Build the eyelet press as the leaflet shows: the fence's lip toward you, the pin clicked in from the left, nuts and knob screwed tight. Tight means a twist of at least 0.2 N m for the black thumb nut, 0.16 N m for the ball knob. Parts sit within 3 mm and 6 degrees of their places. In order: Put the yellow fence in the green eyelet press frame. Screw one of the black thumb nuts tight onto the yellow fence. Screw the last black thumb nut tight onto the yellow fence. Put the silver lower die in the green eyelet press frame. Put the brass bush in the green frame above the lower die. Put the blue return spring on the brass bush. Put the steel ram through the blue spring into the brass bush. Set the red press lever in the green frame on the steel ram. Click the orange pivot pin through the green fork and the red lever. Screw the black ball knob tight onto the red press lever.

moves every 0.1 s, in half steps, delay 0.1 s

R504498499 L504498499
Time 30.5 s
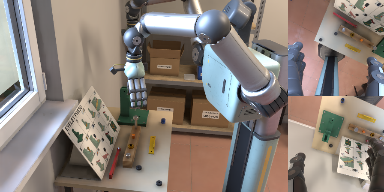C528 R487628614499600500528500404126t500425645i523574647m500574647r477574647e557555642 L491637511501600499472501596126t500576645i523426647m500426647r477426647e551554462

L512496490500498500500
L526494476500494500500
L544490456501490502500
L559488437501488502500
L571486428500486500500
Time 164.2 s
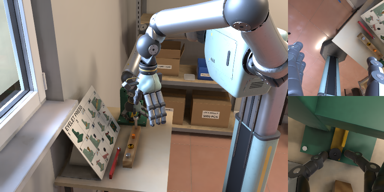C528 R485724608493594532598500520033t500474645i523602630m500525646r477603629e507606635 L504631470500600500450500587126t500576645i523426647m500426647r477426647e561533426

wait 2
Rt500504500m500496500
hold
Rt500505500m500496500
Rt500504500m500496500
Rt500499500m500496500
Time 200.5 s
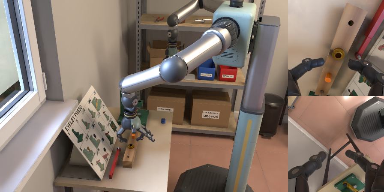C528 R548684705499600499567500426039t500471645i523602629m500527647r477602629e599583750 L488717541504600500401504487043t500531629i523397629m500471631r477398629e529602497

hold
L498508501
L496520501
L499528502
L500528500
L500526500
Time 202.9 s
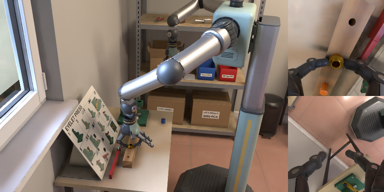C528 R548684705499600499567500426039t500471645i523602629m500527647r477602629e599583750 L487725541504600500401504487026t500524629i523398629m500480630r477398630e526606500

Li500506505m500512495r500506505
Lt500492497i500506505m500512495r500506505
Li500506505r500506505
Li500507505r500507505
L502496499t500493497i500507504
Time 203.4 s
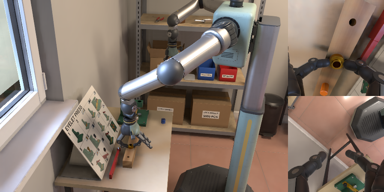C528 R548684705499600499567500426039t500471645i523602629m500527647r477602629e599583750 L488725541504600500401504487023t500523629i523407637m500481630r477406637e526606500

L502486499i500506504
L502474501i500506504r500504503
L502466501i500507504r500505503
L502462501i500503502r500504502
L502464499r500501500
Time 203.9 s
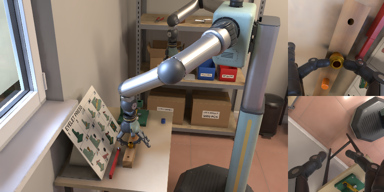C528 R548684705499600499567500426039t500471645i523602629m500527647r477602629e599583750 L487720541504600500401504487023t500523629i523416643m500482630r477414642e528604498

L504472499500502500500i500501500r500501500
L502484499i500500499r500503502
hold
Li500502501r500504502
Li500505502r500501500
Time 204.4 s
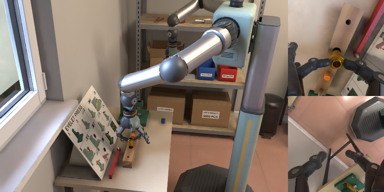C528 R548684705499600499567500426039t500471645i523602629m500527647r477602629e599583750 L487715541504600500401504488023t500523629i523417643m500482630r477417644e528602497

L503496503
L501486518501506502500r500501500
L498474536501514504500
L496460557499522504500r500503501
L496448574499528504500
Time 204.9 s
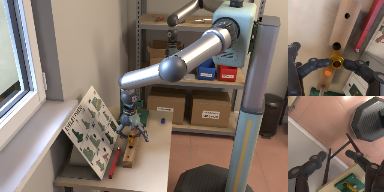C528 R548684705499600499567500426039t500471645i523602629m500527647r477602629e599583750 L487712546502600500400502495023t500523629i523422645m500482630r477420644e526602499

L494444583500532506500e464488535
L495444585500532508500
L496444587500534508500
L500450589500534506500
L508464593498534507500
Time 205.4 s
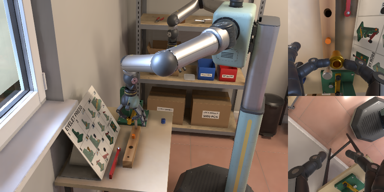C528 R548684706499600499567500426039t500471645i523602629m500527647r477602629e599584750 L485697569496600501404496526023t500523629i523422645m500482630r477422645e517599509

L518476599498534507500e452486572
L524486599498534507500e452474578
L528492598498534507500t500492496m500512495r500501500e455474583
L532498597498532507500e461490590
L531498595498532507500e466490593
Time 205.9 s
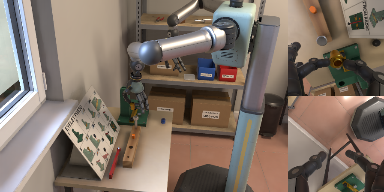C528 R548684706499600499567500426039t500471645i523602629m500527647r477602629e599583750 L490693596490599501417491556023t500523629i523422645m500482630r477422645e506594530

L532498597498534509500e471484602
L531498593496532509500e477488600
L527502582498528507500
L521508567499522504500
L509516539499512502500
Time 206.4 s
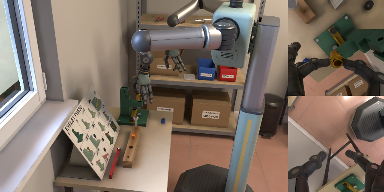C528 R548685706499600499567500426039t500471645i523602629m500527647r477602629e599584750 L498694621483599502438488577023t500523629i523422645m500482631r477423645e500593554

L501522512
L499516498
hold
hold
hold
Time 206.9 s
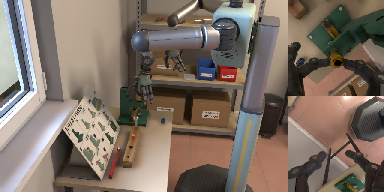C528 R548684706499600499567500426039t500471645i523602629m500527647r477602629e599584750 L498698624483598502440488579023t500523629i523422645m500482631r477423645e500595557

hold
hold
hold
L501496496
hold
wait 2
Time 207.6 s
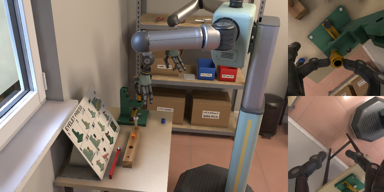C528 R548684706499600499567500426039t500471645i523602629m500527647r477602629e599584750 L498697624483598502440488579023t500523629i523422645m500482631r477423645e500595557

L503500497508502506500
L505502495513504511500
L506504492514504513500
L504504493513502511500
L503502495508500506500
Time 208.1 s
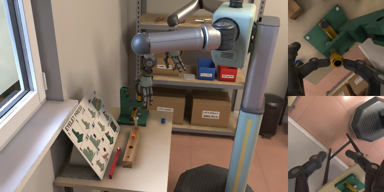C528 R548684706499600499567500426039t500471645i523602629m500527647r477602629e599584750 L498698623476596511444476579023t500523629i523422645m500482631r477423645e501597549

hold
hold
L502500499
L504502499501500502500
L504504499
